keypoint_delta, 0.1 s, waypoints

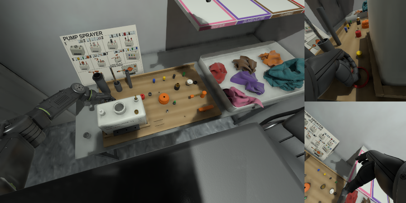R 140 158 453, 0 100 0, -26 0 97, 81, tips 13 -10 103, 18 89 104, 3 89 105, -11 90 102, -24 88 86. L -245 666 334, 28 91 -31, -76 1 -65, 0, tips 16 -33 88, 16 -46 89, 6 -37 56, -8 -34 50, -18 -33 45. Base. Head -15 61. Camera 682, 0 88 48, 100 0 0

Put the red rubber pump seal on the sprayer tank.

R500500500 L501498500499500500499501500t499501500i500501501m500500501r500499500l500499500 B500500500 E502495
